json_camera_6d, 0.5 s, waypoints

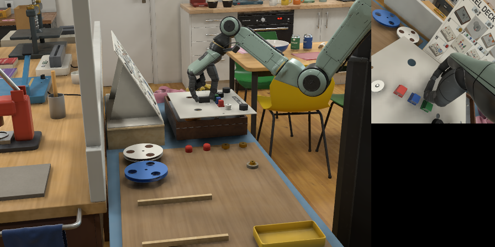R 65 -100 1779, 10 93 34, -98 15 -12, 19, tips 22 29 149, 22 82 150, 8 54 76, -13 51 67. Base. Camera 656, -2 -94 -34
{"arm": {"position": [0.065, -0.100, 1.779], "rotation": [0.167, 0.323, -0.932, -0.981, 0.154, -0.122], "gripper": 0.019, "thumb": [0.022, 0.029, 0.149], "index": [0.022, 0.082, 0.150], "middle": [0.008, 0.054, 0.076], "ring": [-0.013, 0.051, 0.067]}, "base": [0.000, 0.000, 0.000]}

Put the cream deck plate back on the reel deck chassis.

{"arm": {"position": [0.050, -0.133, 1.878], "rotation": [0.167, 0.333, -0.928, -0.979, 0.164, -0.118], "gripper": 0.005, "thumb": [0.026, 0.063, 0.137], "index": [0.026, 0.049, 0.138], "middle": [0.008, 0.054, 0.076], "ring": [-0.013, 0.051, 0.067]}, "base": [0.000, 0.000, 0.000]}
